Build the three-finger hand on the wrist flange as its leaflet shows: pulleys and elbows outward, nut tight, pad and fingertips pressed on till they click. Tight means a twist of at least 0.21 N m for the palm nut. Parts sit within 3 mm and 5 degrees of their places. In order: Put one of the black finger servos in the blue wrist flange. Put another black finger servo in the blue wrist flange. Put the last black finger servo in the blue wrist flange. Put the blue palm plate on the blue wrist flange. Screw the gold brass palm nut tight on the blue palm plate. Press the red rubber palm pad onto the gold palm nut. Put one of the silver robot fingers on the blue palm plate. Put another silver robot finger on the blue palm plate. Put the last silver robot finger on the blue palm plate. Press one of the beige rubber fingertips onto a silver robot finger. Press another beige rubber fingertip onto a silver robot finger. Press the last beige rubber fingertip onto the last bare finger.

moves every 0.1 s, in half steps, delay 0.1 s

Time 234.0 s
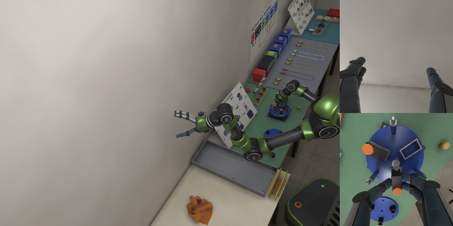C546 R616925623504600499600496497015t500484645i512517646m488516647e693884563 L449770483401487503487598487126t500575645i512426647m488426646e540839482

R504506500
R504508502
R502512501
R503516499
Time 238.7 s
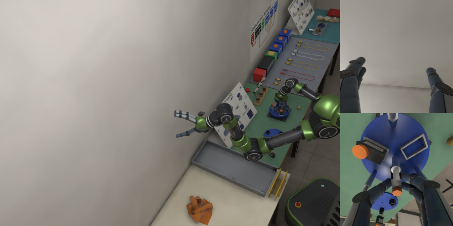C546 R616928624501598479600498498015t500484645i512517646m488516646e691882570 L449770483401488503487598487126t500575645i512426647m488426646e540839482

R503490497
hold
hold
R502498501
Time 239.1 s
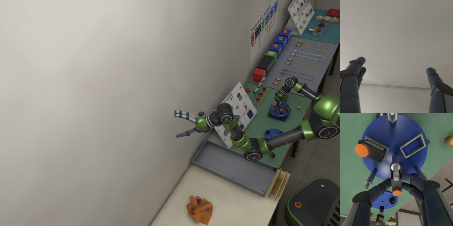C546 R616927623502598479600498498015t500484645i512517646m488516646e690881570 L450770483401487503487598487126t500575645i512426647m488426646e540839482

hold
hold
hold
R504500500499500502500
R504502502498500504500
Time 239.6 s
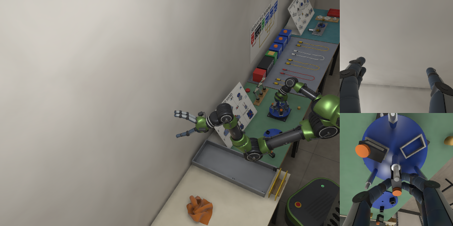C546 R616927623502598479600498498015t500484645i512517646m488516646e690881570 L449770483401488503487598487126t500575645i512426647m488426646e540839482

R504506502
R502508501
R503512499
R503514499
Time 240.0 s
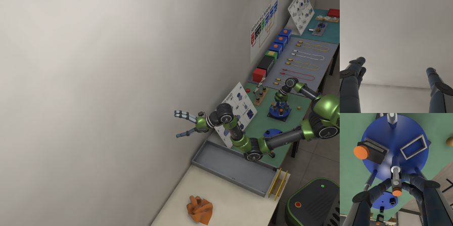C546 R616928624501598478600499498015t500484645i512517646m488516646e691881570 L449770483401487503487598487126t500575645i512426647m488426646e540839482

R503514499
R503514499
hold
hold
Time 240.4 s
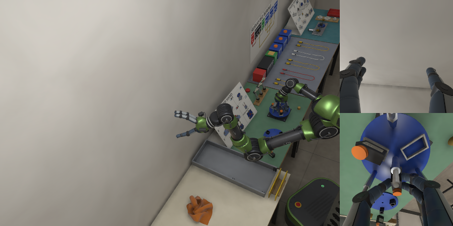C546 R616929624500598479600500498015t500484645i512516645m488516647e691881570 L450770482401487503487598487126t500575645i512426647m488426646e540839482

R502510501498500499500
hold
hold
hold
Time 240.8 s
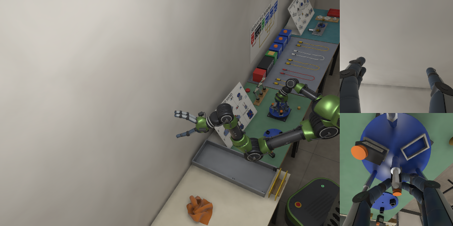C546 R616929624499598478600501498015t500484645i512516645m488516647e691882570 L450770482401487503487598487126t500575645i512426647m488426646e540839482

R502500501
R502492501
R502488501
R502486501
R503486499
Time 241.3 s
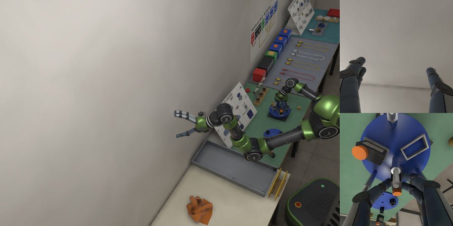C546 R616928624500598478600500498015t500484645i512517645m488516646e691881570 L449770483401488503487598487126t500575645i512426647m488426646e540839482

hold
R503492497
hold
hold
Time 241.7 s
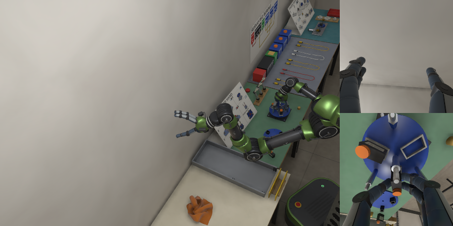C546 R616927624500598478600499498015t500484645i512517645m488516646e691881570 L449770483401487503487598487126t500575645i512426647m488426646e540839482

hold
hold
hold
R504500500493500501500
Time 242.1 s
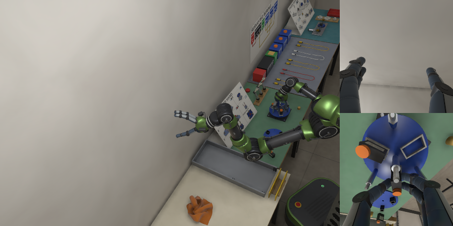C546 R616927624500598478600499498015t500484645i512517645m488516646e690881571 L449770483401488503487598487126t500575645i512426647m488426646e540839482

R504500500488502503500
R504500502486502503500
R502500501488502503500
hold
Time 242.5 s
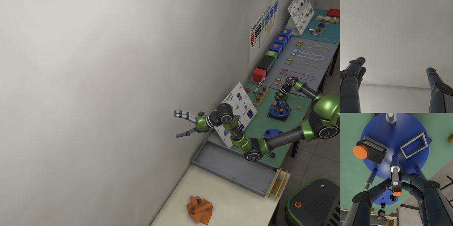C546 R617927624499596472600500497015t500484645i512517645m488516646e690881572 L449770483401487503487598487126t500575645i512426647m488426646e540839482

R503498499495500502500
hold
hold
hold
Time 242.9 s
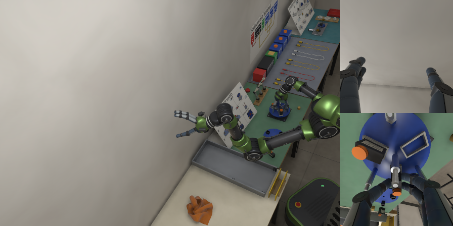C546 R617927624498595469600501497015t500484645i512517645m488516646e690880573 L449770483401488503487598487126t500575645i512426647m488426646e540839482

R503500499497500501500
R503502499493500501500
R503504499
R503506499
R503512499
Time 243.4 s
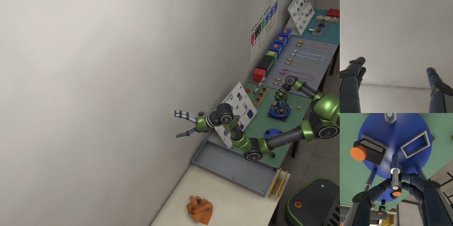C546 R616927624498594466600501497015t500484645i512517645m488516646e690880574 L449770483401488503487598487126t500575645i512426647m488426646e540839482

R503514499
R503512499
R503512499
hold
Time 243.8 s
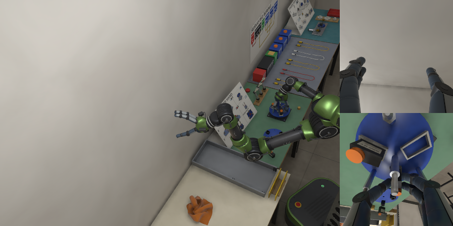C546 R617929624497594466600502497015t500484645i512517645m488516646e690880574 L450770483401487503487598487126t500575645i512426647m488426646e540839482

hold
hold
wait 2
R501498498
R501490498
